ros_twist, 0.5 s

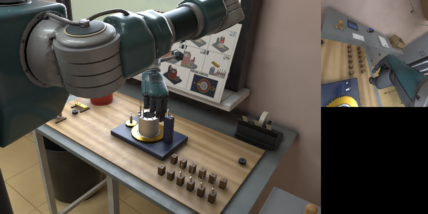R 426 -113 178, -9 -6 -99, -74 -67 10, 5, tips 15 32 125, 16 61 125, 7 43 74, -10 41 66, -22 39 60. Base. Camera -275 -455 636, 79 38 -48, 45 -89 4

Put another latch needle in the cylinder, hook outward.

twist: {linear: {x: -0.127, y: -0.194, z: -0.085}, angular: {x: 0.01, y: -0.03, z: 0.90}}
gripper: {position: 0.005}
thumb: {thumb_x: 0.000, thumb_y: 0.000, thumb_z: 0.000}
index: {index_x: 0.000, index_y: 0.000, index_z: 0.000}
middle: {middle_x: 0.000, middle_y: 0.000, middle_z: 0.000}
ring: {ring_x: 0.000, ring_y: 0.000, ring_z: 0.000}
little: {little_x: 0.000, little_y: 0.000, little_z: 0.000}
cmd_vel: {linear: {x: 0.000, y: 0.000}, angular: {z: 0.000}}
